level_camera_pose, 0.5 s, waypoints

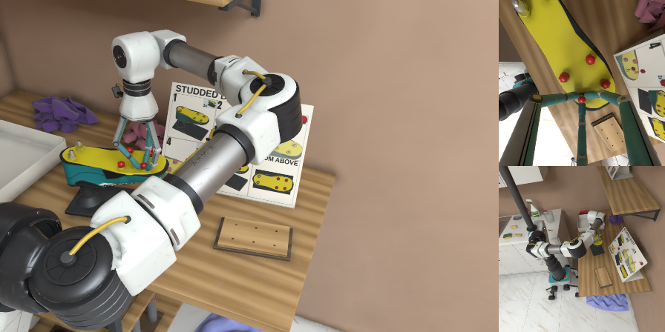R -211 657 862, 0 100 0, 94 0 34, 14, tips 0 -13 198, 11 6 199, -12 8 199. Camera 840, 5 60 80, 100 -8 0
R447664465500600500594500534014t500500500i500500500m500500500

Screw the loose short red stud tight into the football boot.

R447664465500600500550500413000t500513495i479491491m520487491
